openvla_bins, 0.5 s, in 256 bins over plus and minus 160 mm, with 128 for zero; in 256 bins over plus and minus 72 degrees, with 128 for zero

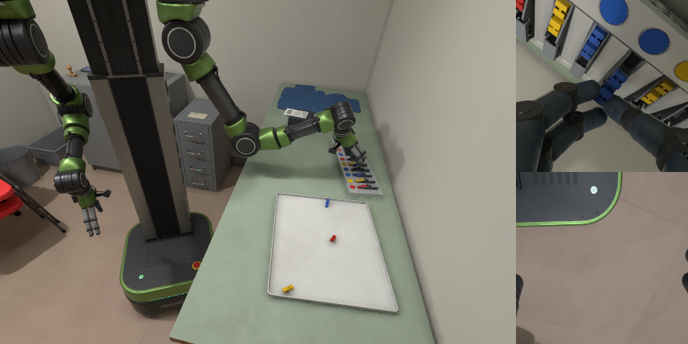R -644 192 1055, 3 86 50, 34 47 -82, 126, tips 0 -75 146, 12 74 147, -12 74 147. L 399 -46 1040, 60 72 36, -30 -22 93, 0, tips 0 10 145, 12 -10 148, -12 -2 145. Base. Camera 1476, 3 -79 -62

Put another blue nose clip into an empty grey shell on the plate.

128 128 128 128 128 128 255 128 128 128 128 128 128 128 128 128 128 129 128 128 128 128 0 128 128 128 128 128 128 128 128 128 128 128 128
